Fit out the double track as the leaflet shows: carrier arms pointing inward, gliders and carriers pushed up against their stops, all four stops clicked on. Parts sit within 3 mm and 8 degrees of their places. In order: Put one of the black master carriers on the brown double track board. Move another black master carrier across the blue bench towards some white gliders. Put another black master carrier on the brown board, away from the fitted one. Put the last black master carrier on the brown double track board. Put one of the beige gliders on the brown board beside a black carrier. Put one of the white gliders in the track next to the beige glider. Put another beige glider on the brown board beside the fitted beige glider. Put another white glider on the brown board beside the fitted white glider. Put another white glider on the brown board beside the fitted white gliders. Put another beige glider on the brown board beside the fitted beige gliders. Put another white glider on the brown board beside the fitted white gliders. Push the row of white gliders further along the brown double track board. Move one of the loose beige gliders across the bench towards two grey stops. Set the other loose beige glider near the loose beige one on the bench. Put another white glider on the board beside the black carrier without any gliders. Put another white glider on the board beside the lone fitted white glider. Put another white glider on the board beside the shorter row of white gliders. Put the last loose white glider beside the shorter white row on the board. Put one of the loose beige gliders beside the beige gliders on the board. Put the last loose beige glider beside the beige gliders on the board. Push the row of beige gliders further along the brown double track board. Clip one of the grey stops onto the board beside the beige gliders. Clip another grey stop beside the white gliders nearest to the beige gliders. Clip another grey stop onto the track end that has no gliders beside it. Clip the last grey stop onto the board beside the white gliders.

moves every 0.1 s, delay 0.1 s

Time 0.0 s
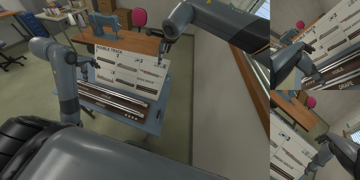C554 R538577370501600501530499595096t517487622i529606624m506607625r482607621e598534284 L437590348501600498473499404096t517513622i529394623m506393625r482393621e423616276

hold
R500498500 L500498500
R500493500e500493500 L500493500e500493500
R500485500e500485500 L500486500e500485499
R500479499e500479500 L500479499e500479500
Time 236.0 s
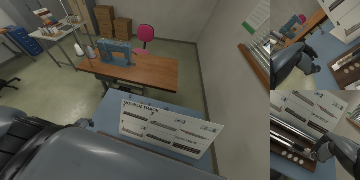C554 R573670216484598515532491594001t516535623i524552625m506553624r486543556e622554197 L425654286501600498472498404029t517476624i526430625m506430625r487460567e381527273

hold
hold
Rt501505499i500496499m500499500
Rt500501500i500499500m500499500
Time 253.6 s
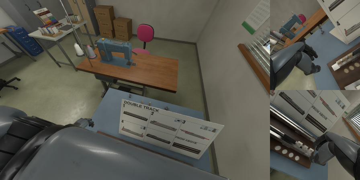C554 R578671215503600503535496594030t517524623i526570625m506570625r487541567e622556196 L425654286501600498472498404029t517476624i526430625m506430625r487460567e382527273

R509508511498497501500
R504506508
R500503504
R500501501
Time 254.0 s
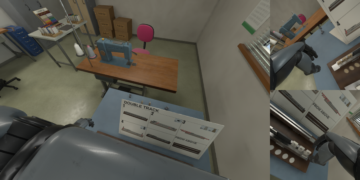C554 R581674219501600500531499595030t517524623i526570625m506570625r487540567e623554198 L425654286501600498472498404029t517476624i526430625m506430625r487460567e381527273

hold
hold
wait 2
R498500502
R496500503
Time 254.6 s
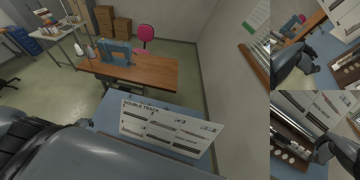C554 R581674219501600501531499595030t517524623i526570625m506570625r487540567e623554198 L425654286501600498472498404029t517476624i526430625m506430625r487460567e381527273

R496501503
R496501502
R495501502
R494500502
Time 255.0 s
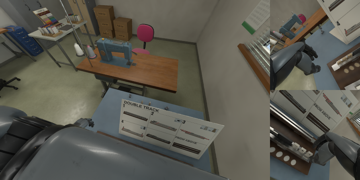C554 R579675220501600501531499595030t517523623i526570625m506570625r487540567e623556198 L425654286501600498472498404029t517476624i526430625m506430625r487460567e381527273

R495500501
R495500500
R495501500
R495501501
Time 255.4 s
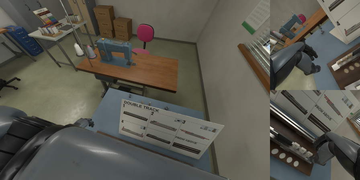C554 R576675221501600501531499595030t517524623i526570625m506570625r487540567e623557198 L425654286501600498472498404029t517476624i526430625m506430625r487460567e382527273

R495500501
R495499501
R495500502
R495500502
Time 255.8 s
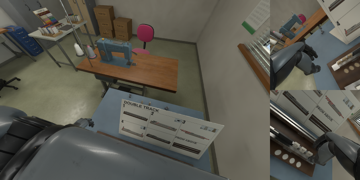C554 R575675221501600501531499595030t517524623i526570625m506570625r487540567e622558198 L425654286501600498472498404029t517476624i526430625m506430625r487460567e381527273

hold
hold
R500498500
R501490499
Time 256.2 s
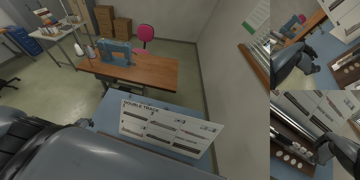C554 R574675221501600501531499595030t516524623i526570625m506570625r487540567e622559198 L425654286501600498472498404029t517476624i526430625m506430625r487460567e381527273

R504480499
R513469499499500499500
R525462500497501498500
R540467504493504496500
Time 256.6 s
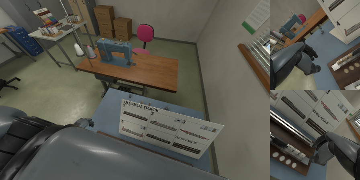C554 R578664221502600499532500595030t517524623i526570625m506570625r487540567e623549198 L425654286501600498472498404029t517476624i526430625m506430625r487460567e381527273

R553476508489506495500
R558482509487507495500
R559483510488507494500
R560484514488506494500
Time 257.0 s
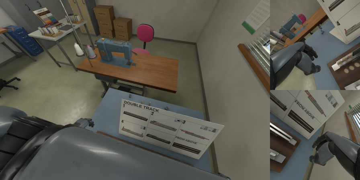C554 R601655223509598482540513591030t517524623i526570625m506570625r487540567e618523201 L425654286501600498472498404029t517476624i526430625m506430625r487460567e382527273

R560485519489503495500e484474499
R556486527491498495500
R550487536493492496500
R542488544495485497500
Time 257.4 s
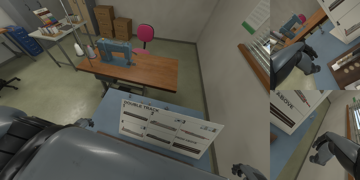C554 R628648234516593467541524588030t517524623i526570625m506570625r487540567e612511202 L425654286501600498472498404029t517476624i526430625m506430625r487460567e382527273

R533490551498479499500
R524492557500475500500
R517494559502472501500
R512497560503470503500
